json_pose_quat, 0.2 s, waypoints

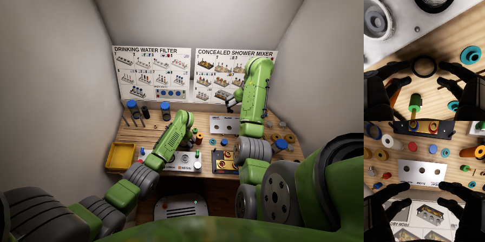R 510 -341 216, 0 0 -100, 4 100 0, 53, tips 19 -34 134, 18 34 133, -18 34 133, -18 -35 134. L 446 -59 18, 0 0 -100, 64 77 0, 52, tips 19 34 133, 18 -34 133, -18 -34 134, -18 35 134. Base. Camera 101 -10 845, 51 -6 -86, -12 -99 0
{"right": {"position": [0.510, -0.341, 0.216], "rotation": [0.001, -0.021, -1.000, 0.000], "gripper": 0.053, "thumb": [0.019, -0.034, 0.134], "index": [0.018, 0.034, 0.133], "middle": [-0.018, 0.034, 0.133], "ring": [-0.018, -0.035, 0.134]}, "left": {"position": [0.446, -0.059, 0.018], "rotation": [0.000, -0.339, -0.941, -0.001], "gripper": 0.052, "thumb": [0.019, 0.034, 0.133], "index": [0.018, -0.034, 0.133], "middle": [-0.018, -0.034, 0.134], "ring": [-0.018, 0.035, 0.134]}, "base": [0.000, 0.000, 0.000]}

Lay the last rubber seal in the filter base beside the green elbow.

{"right": {"position": [0.509, -0.341, 0.215], "rotation": [-0.001, -0.021, -1.000, 0.002], "ring": [-0.018, -0.034, 0.134]}, "left": {"position": [0.443, -0.060, 0.000], "gripper": 0.053, "index": [0.018, -0.035, 0.134]}}
